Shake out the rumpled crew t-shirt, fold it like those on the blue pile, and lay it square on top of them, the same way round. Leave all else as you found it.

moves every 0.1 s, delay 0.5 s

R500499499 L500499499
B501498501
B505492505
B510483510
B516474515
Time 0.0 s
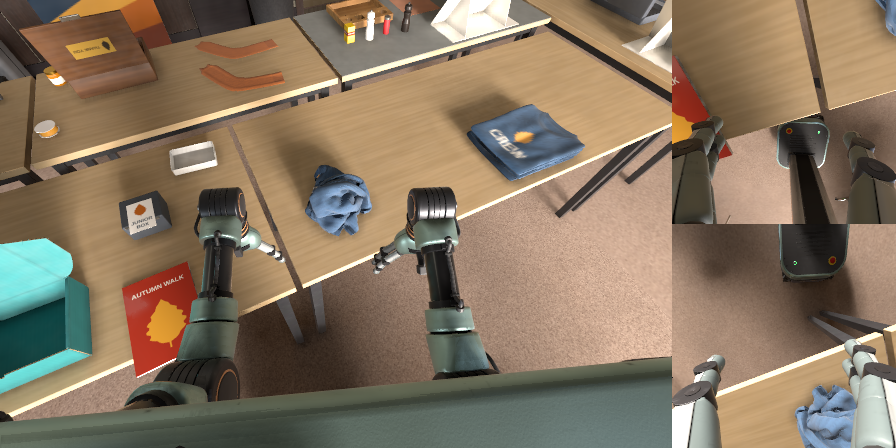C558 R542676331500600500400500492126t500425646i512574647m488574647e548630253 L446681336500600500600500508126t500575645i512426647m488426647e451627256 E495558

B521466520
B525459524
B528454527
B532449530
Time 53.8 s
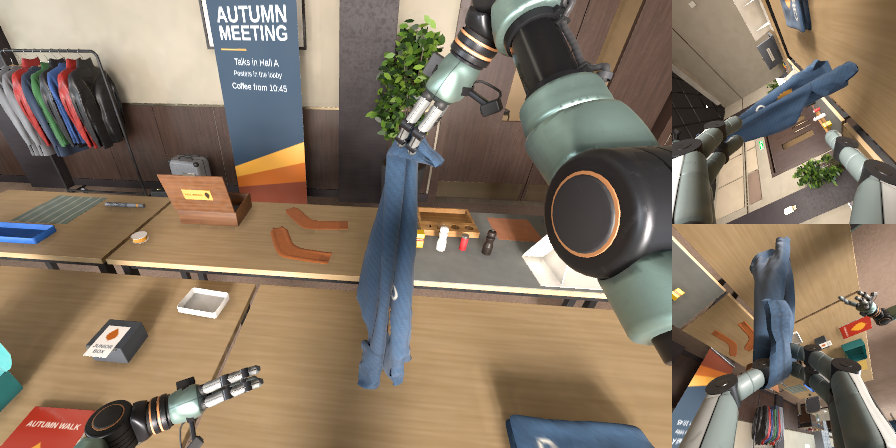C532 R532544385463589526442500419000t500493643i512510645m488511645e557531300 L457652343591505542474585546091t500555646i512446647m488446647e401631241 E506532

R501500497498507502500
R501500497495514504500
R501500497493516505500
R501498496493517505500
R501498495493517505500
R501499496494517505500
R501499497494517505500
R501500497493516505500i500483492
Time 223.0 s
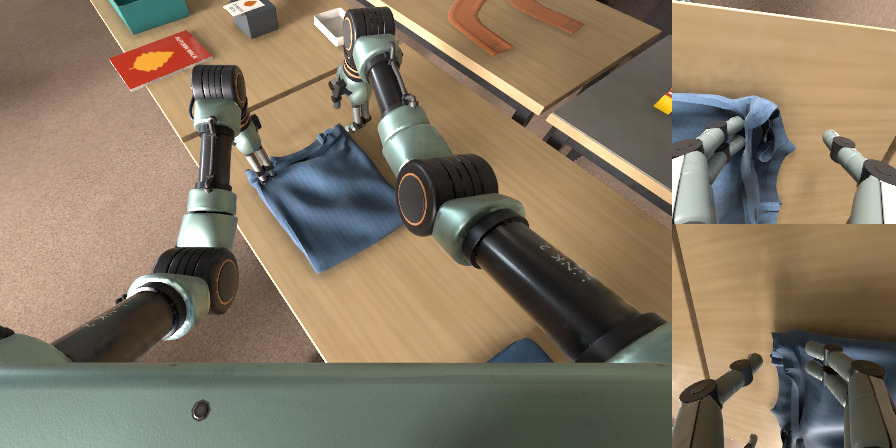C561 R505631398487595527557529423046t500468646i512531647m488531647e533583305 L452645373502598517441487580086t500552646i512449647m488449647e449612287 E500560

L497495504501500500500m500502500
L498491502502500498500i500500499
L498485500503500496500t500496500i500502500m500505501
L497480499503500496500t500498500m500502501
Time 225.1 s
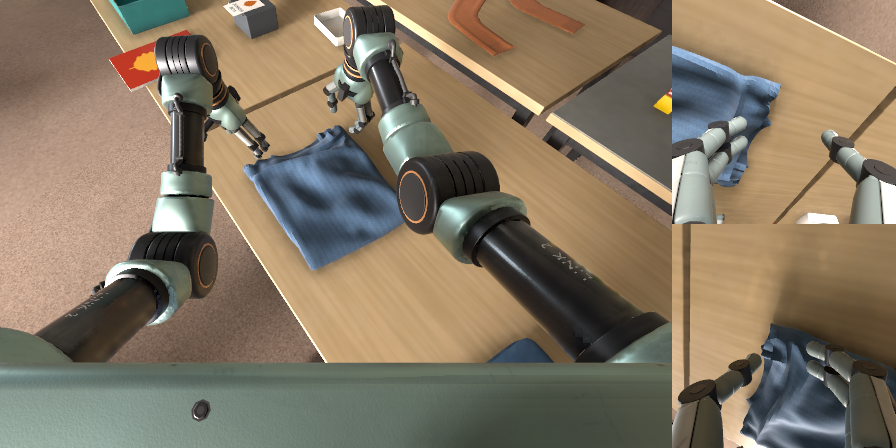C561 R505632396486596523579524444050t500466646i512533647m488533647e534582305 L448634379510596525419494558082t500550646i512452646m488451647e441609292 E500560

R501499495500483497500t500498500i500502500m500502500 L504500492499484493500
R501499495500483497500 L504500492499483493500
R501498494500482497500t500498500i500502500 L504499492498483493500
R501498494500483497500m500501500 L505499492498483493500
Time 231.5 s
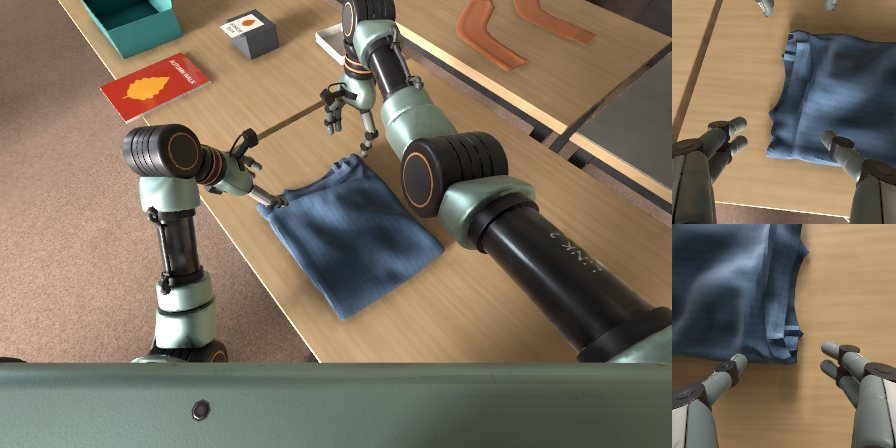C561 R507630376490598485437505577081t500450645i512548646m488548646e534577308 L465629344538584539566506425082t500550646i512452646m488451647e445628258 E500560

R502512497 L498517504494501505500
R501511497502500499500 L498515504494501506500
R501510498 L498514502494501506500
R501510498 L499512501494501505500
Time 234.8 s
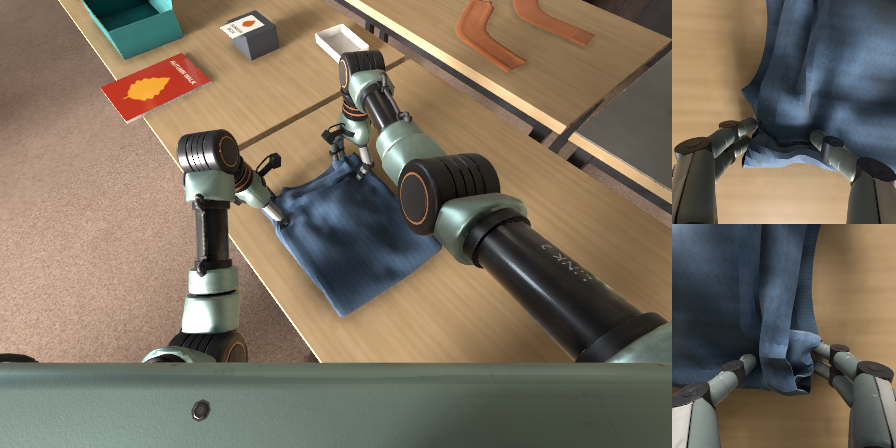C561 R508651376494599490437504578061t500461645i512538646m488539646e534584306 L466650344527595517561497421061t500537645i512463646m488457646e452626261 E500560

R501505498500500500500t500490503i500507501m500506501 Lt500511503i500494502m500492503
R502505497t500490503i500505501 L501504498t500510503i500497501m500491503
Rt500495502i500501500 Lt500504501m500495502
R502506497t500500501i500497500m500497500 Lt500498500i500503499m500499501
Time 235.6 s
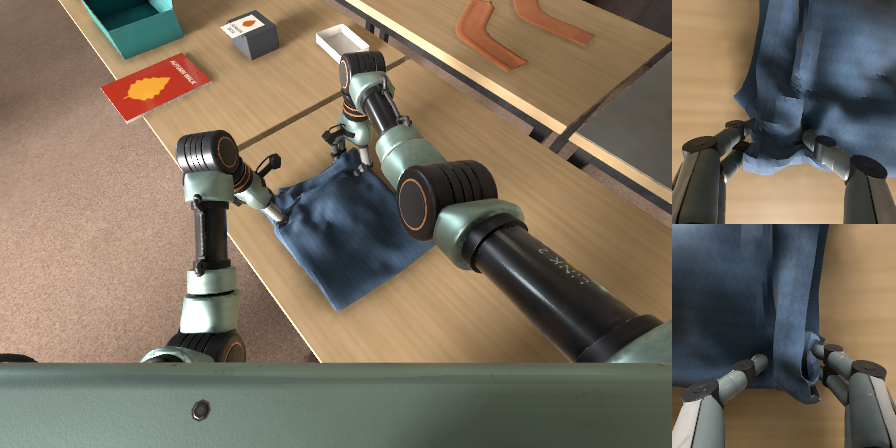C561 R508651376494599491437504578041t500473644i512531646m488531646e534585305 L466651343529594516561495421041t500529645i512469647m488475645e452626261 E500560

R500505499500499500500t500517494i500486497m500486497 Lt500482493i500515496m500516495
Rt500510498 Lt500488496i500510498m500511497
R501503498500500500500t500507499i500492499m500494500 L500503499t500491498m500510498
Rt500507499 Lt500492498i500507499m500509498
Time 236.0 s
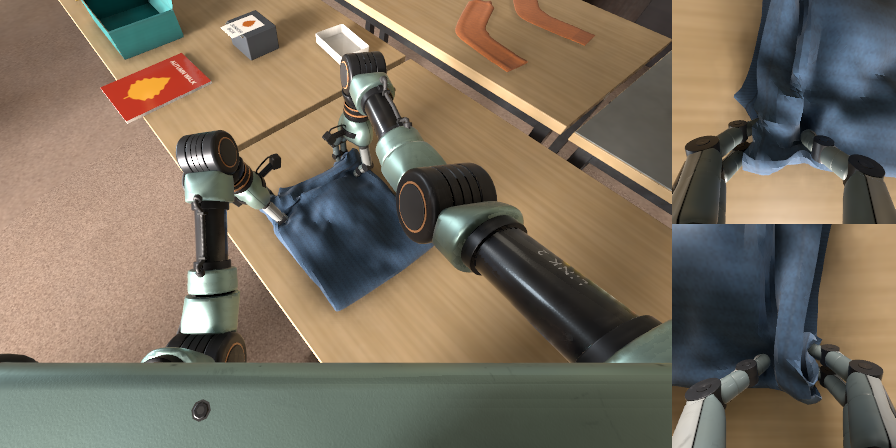C561 R509651375495599490437504578031t500478643i512525645m488526645e534586305 L466651343528595516561495421033t500525644i512474646m488475645e452627261 E500560

Rt500509497i500490497m500492498 Lt500489496i500509498m500511497
R501505497i500490497 Lt500486494i500512496m500514495
Rt500512495i500488496m500489497 Lt500484493i500514495m500515495
R501505497499500499500t500516492i500485494m500486495 Lt500482492i500515495m500517494
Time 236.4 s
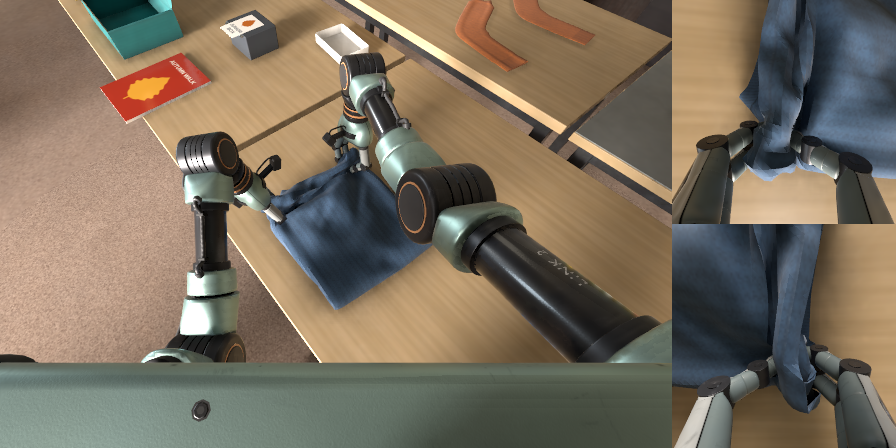C561 R509651375495599490436505577007t500491639i512515643m488514643e534586305 L467651343529594516561494421010t500512641i512485643m488485643e451627261 E500560

Rt500517492i500484494 L500504499499500499500t500482491i500515494
Ri500483494m500485494 Lt500481491m500518493
Rt500517492 Li500516494
hold
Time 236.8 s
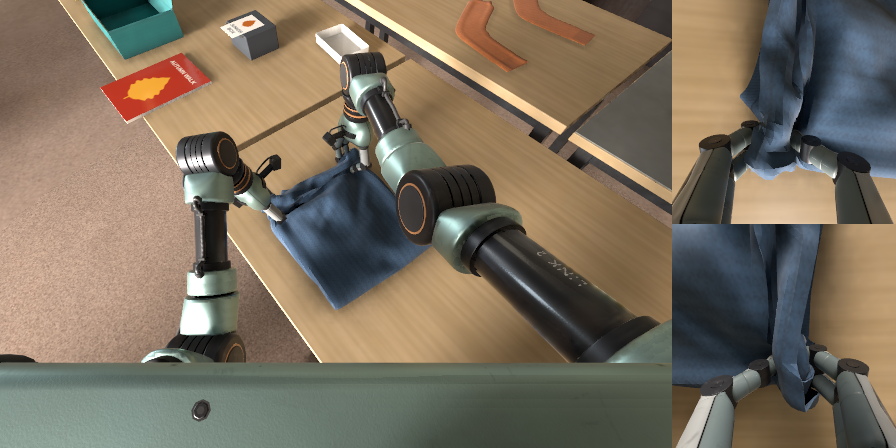C561 R509651375495599490437504577006t500491641i512515644m488513644e534587304 L467651343529594516561494421009t500512642i512485644m488486644e452627261 E500560

Rt500517491
Rt500518491i500483493m500484494 Li500516493
Lt500481490
hold
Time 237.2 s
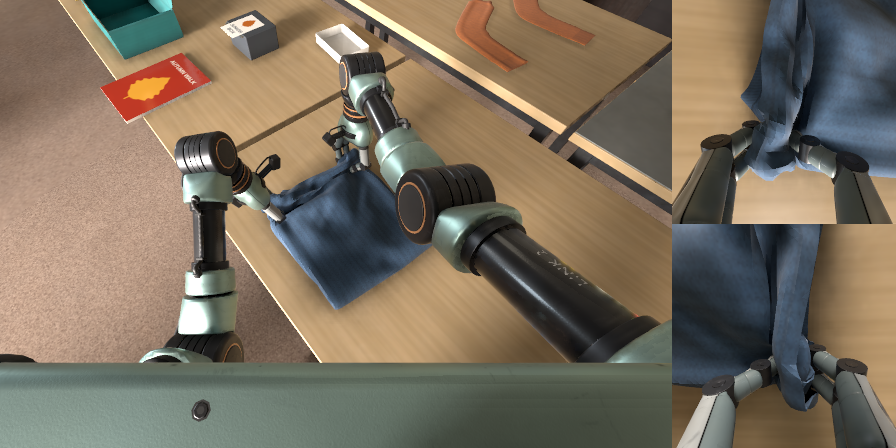C561 R509651375496599490437505577004t500492641i512514644m488512644e534586305 L467651343530594515561493421007t500511642i512486645m488487645e451627261 E500560

hold
Rt500518490i500482493m500483493
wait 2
R501502498499500500500i500482492 L501501498501500500500
R501498498498500500500 L501497498502500499500
R502494497498500501500 L500493498503500498500m500519492
R502491497t500519490 L500490498503499498500i500517493
R501488496499500501500 L500488497503499499500
R501487497498500501500 L501488498503499499500t500486493i500513495m500514494
R501486498m500483493 L501488498503500499500t500491497i500508497m500509497
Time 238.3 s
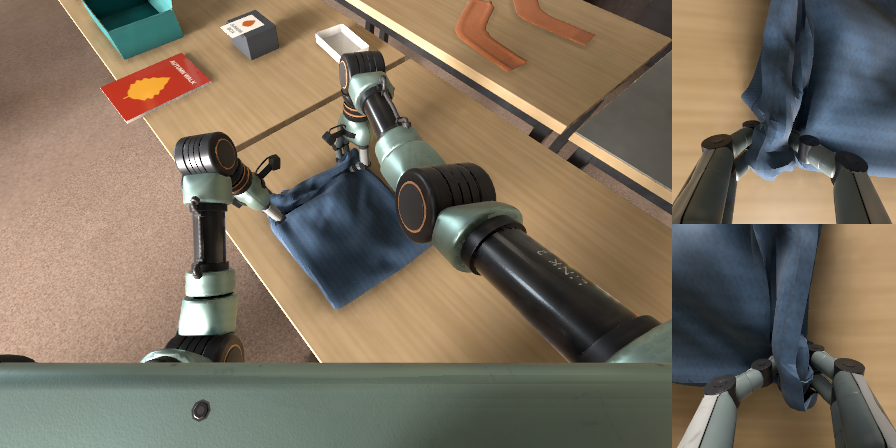C561 R509650375496599489437506577003t500492642i512512645m488512645e534586305 L467650343531594517561494421007t500510642i512486645m488487645e451627260 E500560

R501486498499500500500t500519489 L500487498503500498500t500494499i500505499m500507498
R501486498499499500500 L500486498504500497500i500506498
R501485498498499499500i500483492m500483492 L500485498504499497500t500492497m500509497
R501484498 L501485498504499497500i500508498
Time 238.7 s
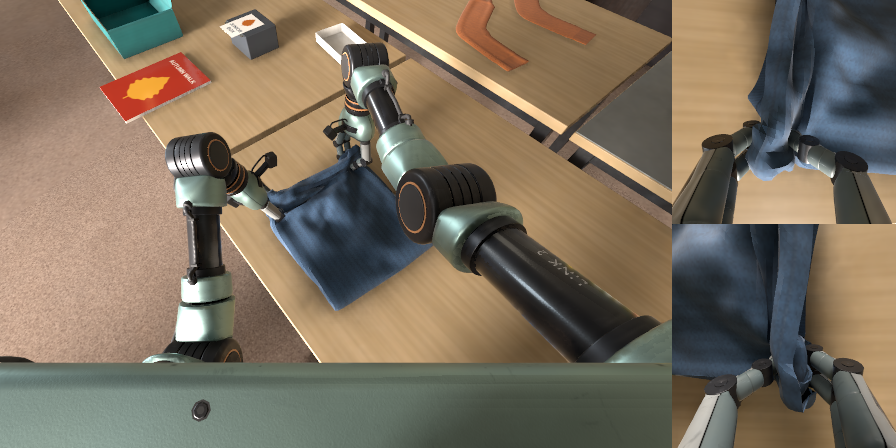C561 R509646374494599487437507577002t500493642i512511645m488512645e534586304 L467646342533592521562496422006t500511642i512487645m488487645e451627258 E500560

R501484497499500499500 L501485498504500497500
R501483497499500499500 L501484498504500496500t500491497
R501482498498500499500 L500483498504500496500i500508497m500510497
R501482498498500499500 L500482498504499496500
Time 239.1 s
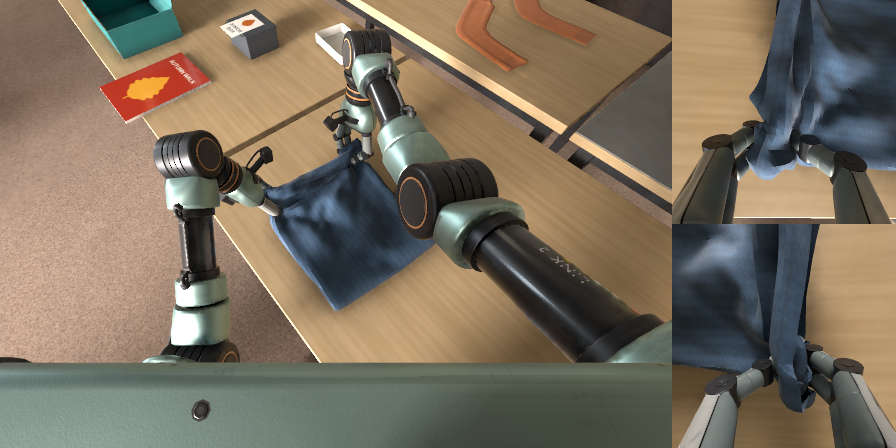C561 R509642373494599485436508577002t500493642i512511645m488512645e534584305 L467642341535590525562498422008t500512644i512486646m488487646e450628257 E500560

R502483498499500499500 L501483498504499497500t500490496
R502489497 L501489498502500498500i500509497
R501495498 Lm500510496
hold
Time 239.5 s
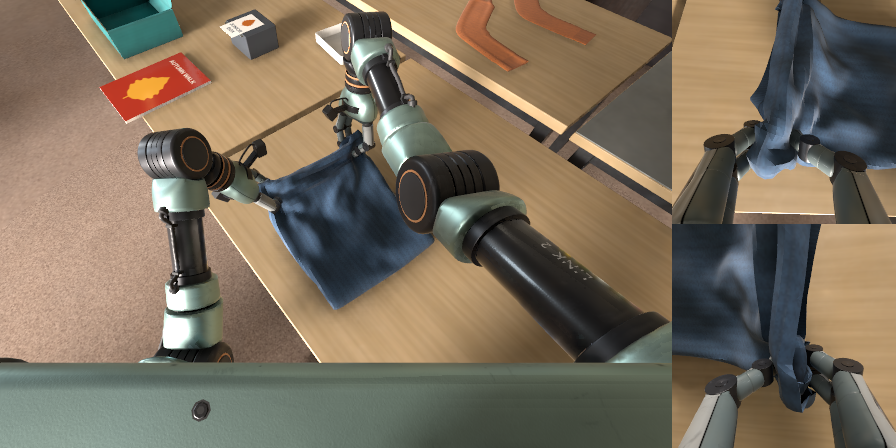C561 R510634373496598483436511576002t500493642i512511645m488512645e533582306 L467634341540586531563499422008t500512644i512487646m488487646e447628257 E500560

Lm500511496
L501499499
hold
hold
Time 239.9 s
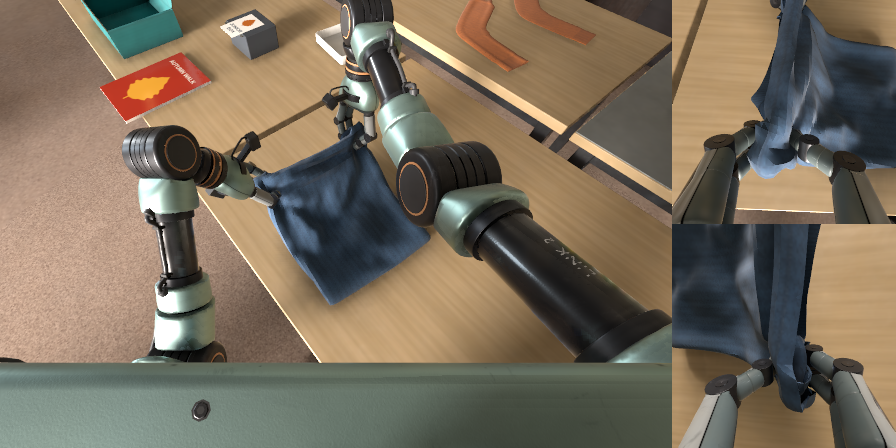C561 R510629373497598482436512576002t500493642i512511645m488512645e533579307 L467629341543584535563500422008t500512644i512487646m488487647e445628257 E500560

hold
R501497498 L500497499
R501491498e501490501 L500492499e500493501
R501484499e501481502 L500484499e500484500
R501476499e501475502 L501477499e501478501
R501472498e500474502 L501472499e501477504
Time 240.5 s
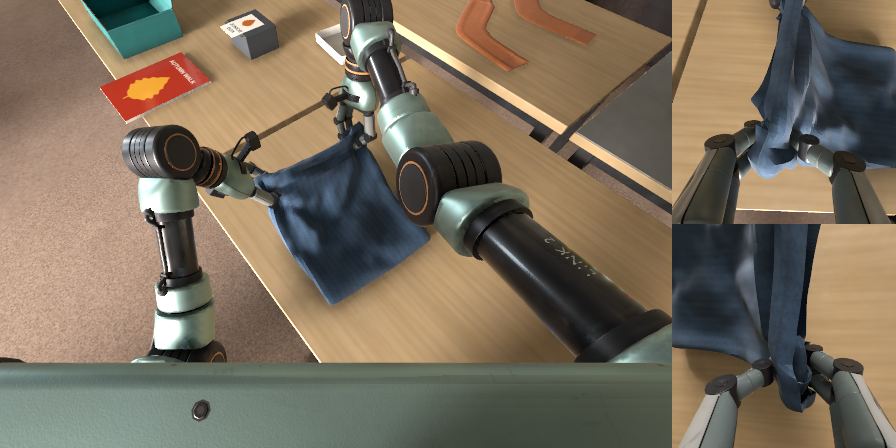C561 R510629373497598482436512576002t500493642i512511645m488512645e533579307 L468629341543584534563500422007t500512644i512487646m488487647e445628257 E500560

R500473498e500475501 L500473499e500478504
R500477498e500476501 L500477499e500479502
R501479498e501476501 L500479499e500479500
R501478498e501476501 L500478499e500478500
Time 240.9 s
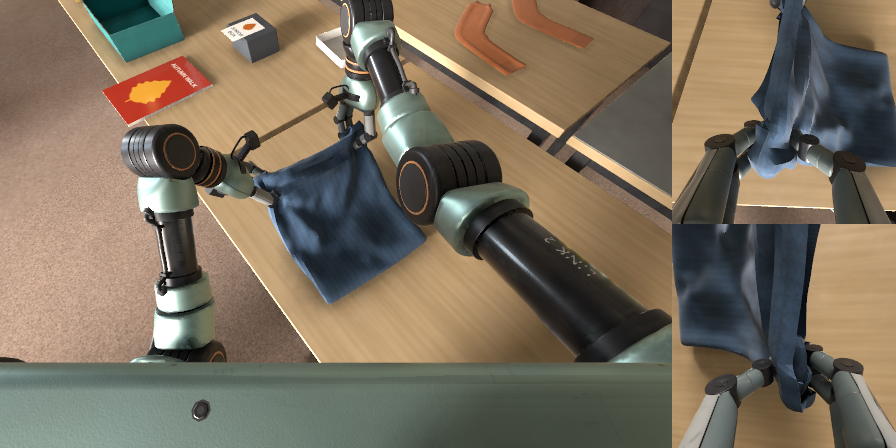C561 R510629373497598481436512576002t500493642i512511645m488512645e533580307 L468629341543584534563500422007t500512644i512487646m488487647e445629257 E500560

R501481498e501476501 L500481499e500479498
R501488498e501481501 L501488499e500484497
hold
hold
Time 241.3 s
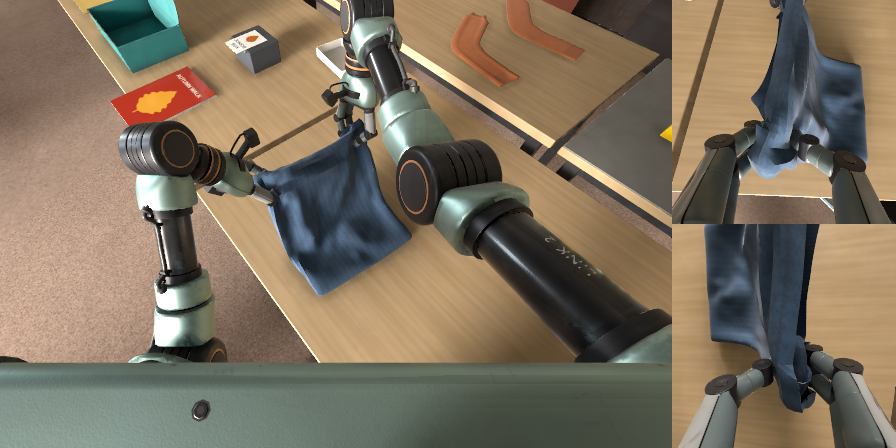C561 R510627373497598482436512576002t500493642i512511645m488512645e533579307 L468627341543584534563500422007t500512644i512487646m488487647e445628258 E500560

L500499499
hold
hold
R500498498
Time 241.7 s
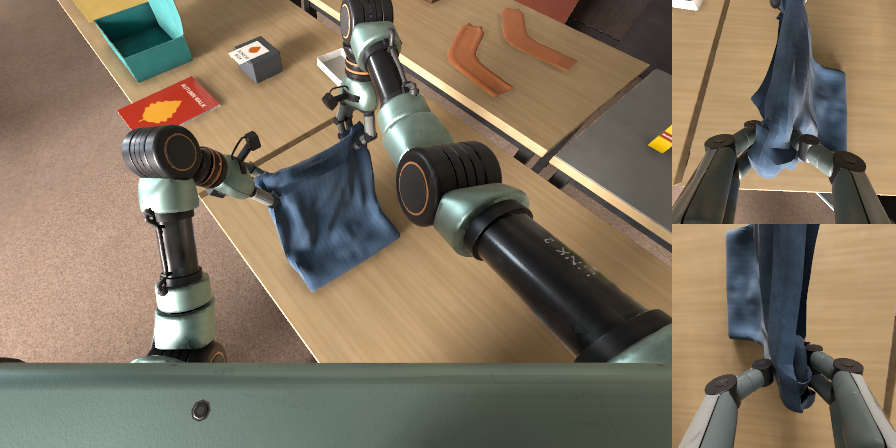C561 R510629373497598482436512576002t500493642i512511645m488512645e533579307 L468629341543584535563500422007t500512644i512487646m488487647e445628257 E500560

R498497500501500501500 L498497501501500501500
R493495506503499504500 L493495505503500503500
R489493511505498507500 L489494509504500504500
R487492512506497508500 L486492511504500504500
R486492511507497508500 L486491511505500505500
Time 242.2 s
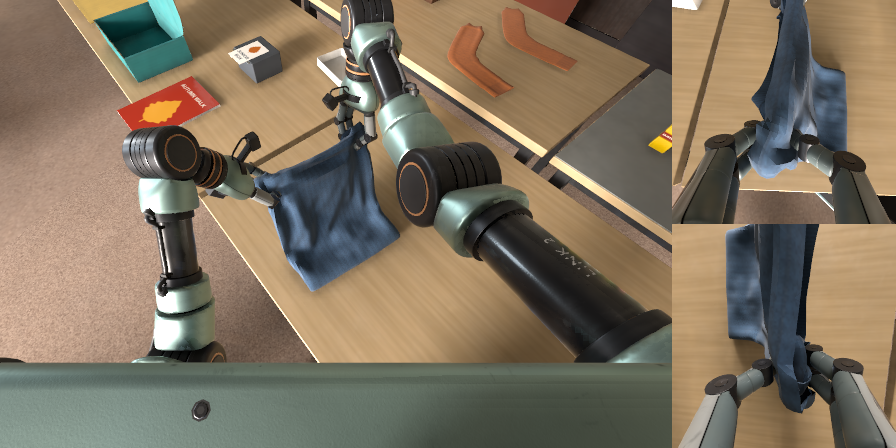C561 R510629373497598482436512576002t500493642i512511645m488512645e533580307 L468629341543584534563500422007t500512644i512487646m488487647e445628257 E500560

R485491512507498509500 L486491510505500505500
R486490511507498509500 L487490510505500505500
R487489511506498508500 L487489511504500505500
R486490510506498508500 L487490510504500505500
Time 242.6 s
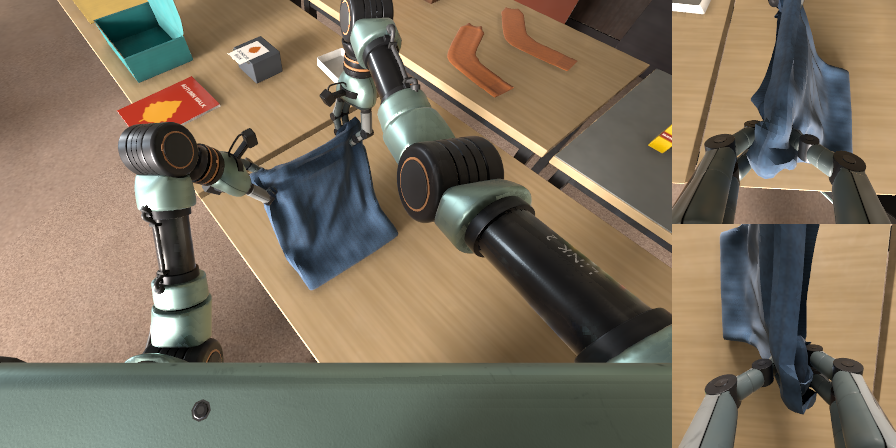C561 R507628376492599485435506575002t500493642i512511645m488512645e533577308 L465628343540584537563504422007t500512644i512487646m488487647e443628259 E500560

R486489511507499509500 L486489510505500505500
R486488511507499509500 L486489510505500505500
R487487510506499508500 L487487510504500505500
R487487510506499508500t500519489 L486486510504500505500
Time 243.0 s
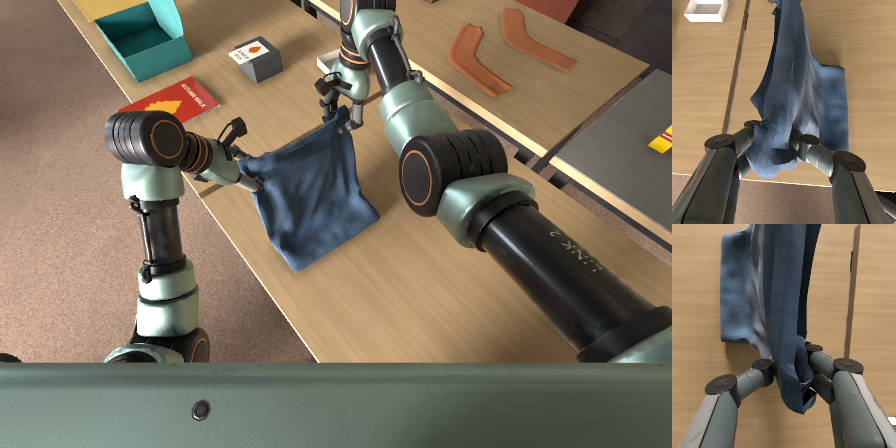C561 R501624382481598494432491573002t500493642i512511645m488512645e534576308 L459625348534584543562514423007t500512644i512487646m488487647e437627262 E500560

R486487510506499508500 L486486510504500504500
R486486509507499508500 L486486509504499504500
R487485509507499508500 L487486509505499505500
R487486508506500509500 L487485509505500505500
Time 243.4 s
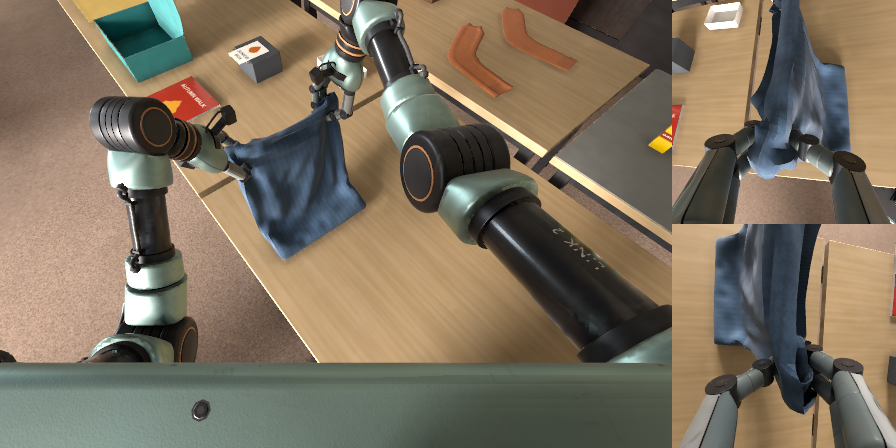C561 R494620387469595502432476570002t500493642i512511645m488512645e534574309 L453621353529583548560523424007t500512644i512487646m488488647e433625266 E500560

R488485508506500509500 L487485509504500505500
R487484508506500508500 L486484509504499505500
R487483509507500508500 L487483509504499505500
R488483508507500508500 L487483509504499505500
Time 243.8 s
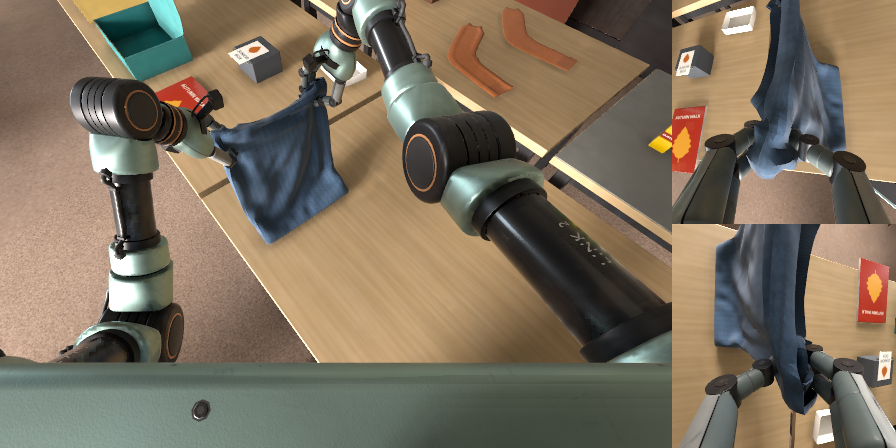C561 R488615392459590510435463566001t500493642i512511645m488512645e534571310 L447615358523582552559531425007t500512644i512487646m488488647e428622270 E500560

R489484507506501508500 L487483508504499505500
R488482507506501508500 L487482508504499505500
R488482506506501508500 L487481508504499505500
R489482506506501509500 L487481509504499505500
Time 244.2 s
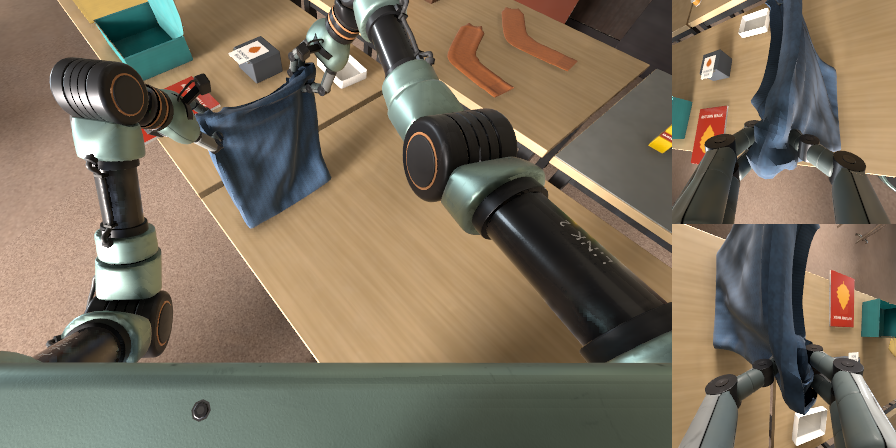C561 R481609397448584518440450562001t500493642i512511645m488512645e534570310 L440609363517580557557540428007t500512644i512487646m488488647e424620274 E500560

R490482506506501509500 L488481508504499505500t500490496
R490481506506501508500 L489480508504499505500
R490480505506501508500 L489480508504499505500
R492483503505501507500 L490483506504499504500
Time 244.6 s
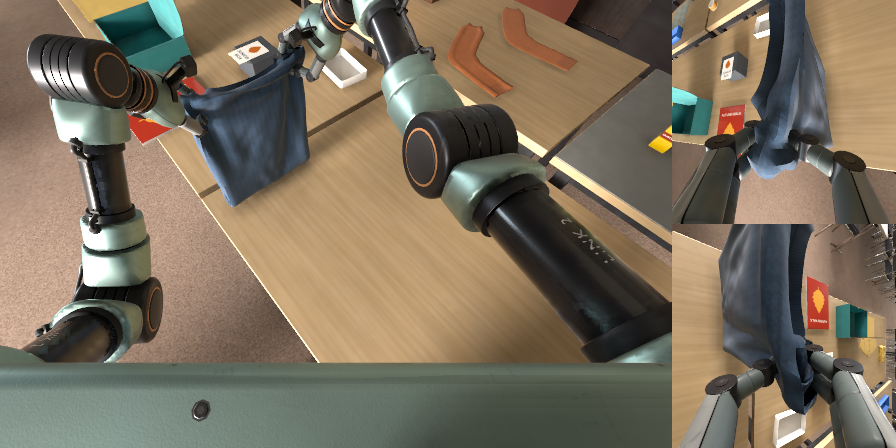C561 R476602401439575525447438557001t500493642i512511645m488512645e534569310 L434602367511578562555547431007t500512644i512487646m488488647e421616278 E500560

R497490500m500482492 L495490502t500490496
R500496498 L499496500
hold
R502499498
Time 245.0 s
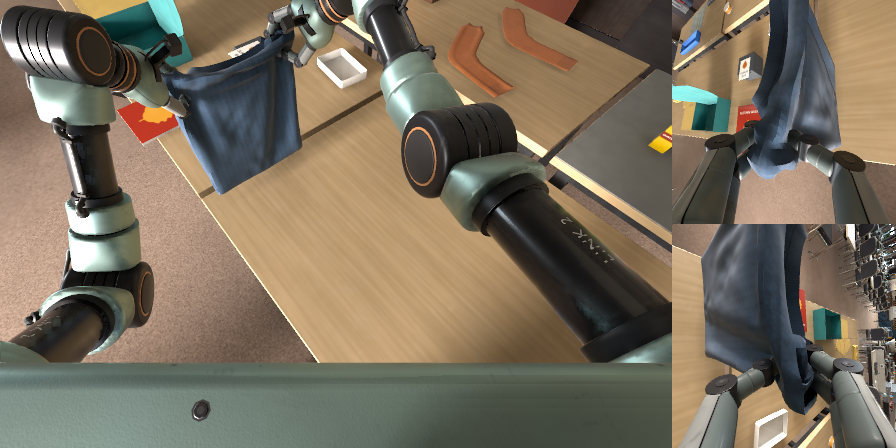C561 R470595405431565532456427552001t500494642i512511645m488512645e533568310 L429595371504575566552555435007t500511644i512487646m488488647e418612283 E500560

hold
hold
hold
hold
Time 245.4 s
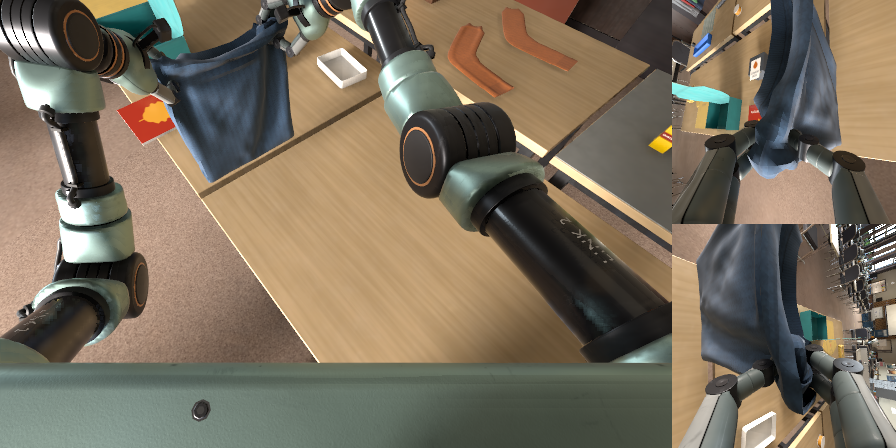C561 R468590407428559536461422549001t500494642i512511645m488512646e533568310 L426591373501573569551559437006t500511644i512487646m488488647e417610285 E500560

R502498496 L502498497
hold
hold
hold
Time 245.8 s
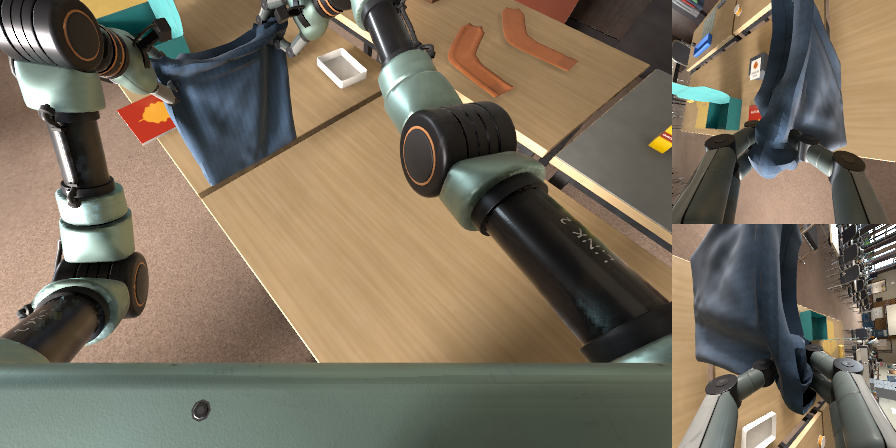C561 R468591407428559535461423549001t500494642i512511645m488512646e533568310 L426591373501573569551559437006t500511644i512487646m488488647e417610285 E500560

hold
hold
hold
hold
